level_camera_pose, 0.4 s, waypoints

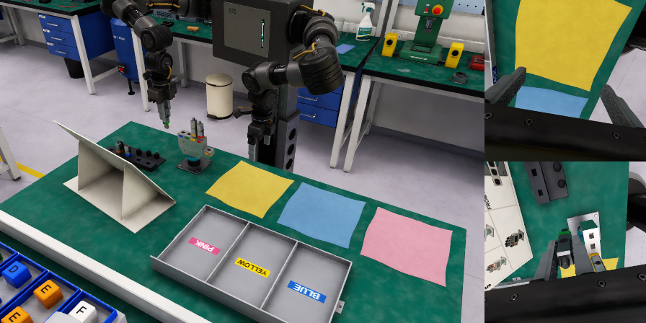R -282 685 1229, -1 100 0, 47 0 88, 21. L 71 742 1088, 0 100 0, 47 0 88, 110. Base. Camera 924, 1 59 81, 100 -1 0
R429671557499600500547500588021 L518686522500600500547500588110 B500500500

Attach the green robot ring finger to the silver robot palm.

R446671561500600500547500588000 L518685522
